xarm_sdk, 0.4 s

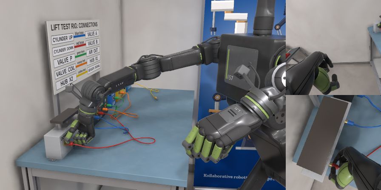R 701 -118 42, 66 36 -66, -36 -61 -70, 1, tips 17 36 105, 18 58 107, 6 45 63, -10 43 56, -22 42 51. L 435 345 201, 14 -21 -97, -99 0 -14, 12, tips 17 -28 106, 17 -66 108, 7 -44 74, -10 -40 66, -21 -39 60. Base. Camera 705 769 487, -29 -91 -29, -95 31 0
right.set_servo_cartesian([701.4, -118.2, 41.7, -132.9, -15.8, -47.2])
right.set_gripper_position(6)
right.move_thumb(17.1, 35.8, 105.0)
right.move_index(18.4, 57.8, 107.2)
right.move_middle(6.5, 45.2, 62.7)
right.move_ring(-10.0, 42.9, 56.3)
right.move_little(-22.1, 42.1, 51.0)
left.set_servo_cartesian([434.6, 345.5, 200.8, -171.9, -11.9, -91.5])
left.set_gripper_position(102)
left.move_thumb(16.9, -28.3, 106.4)
left.move_index(17.5, -65.9, 107.7)
left.move_middle(6.5, -43.7, 73.7)
left.move_ring(-9.9, -39.9, 65.8)
left.move_little(-21.4, -39.2, 59.5)
base.move(0.0, 0.0, 0.0)

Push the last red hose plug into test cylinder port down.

right.set_servo_cartesian([702.8, -120.3, 41.6, -132.8, -16.0, -47.3])
right.set_gripper_position(0)
right.move_thumb(21.5, 54.1, 94.7)
right.move_index(22.4, 39.5, 95.4)
right.move_middle(6.5, 45.2, 62.6)
right.move_ring(-9.7, 42.5, 56.7)
right.move_little(-21.8, 42.2, 51.1)
left.set_servo_cartesian([435.9, 345.0, 200.5, -172.0, -11.8, -91.5])
left.set_gripper_position(103)
left.move_thumb(16.8, -27.5, 106.2)
left.move_index(17.0, -66.1, 107.7)
left.move_middle(6.5, -44.1, 72.9)
left.move_ring(-10.0, -39.9, 65.8)
left.move_little(-20.8, -39.3, 59.1)
base.move(0.2, 0.0, 0.0)
